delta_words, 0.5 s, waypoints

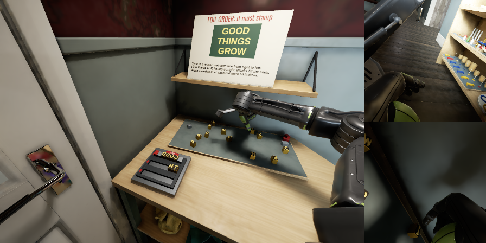R 326 371 589, 47 88 1, 19 -12 97, 21, tips 15 21 125, 15 72 126, 6 43 74, -10 40 66, -21 39 60. L -307 896 -331, -18 56 -81, -96 6 26, 96, tips 15 12 123, 21 -106 124, 4 -106 125, -13 -107 122, -28 -104 102. Base. Head -26 31. Camera 1297, 0 51 86, 100 0 0

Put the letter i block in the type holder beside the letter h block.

R right 44 down 14 away 28 ccw 2 tipright 4t500500500i500500500m500500500r500500500l500500500 L right 0 tipaway 0 B500500500
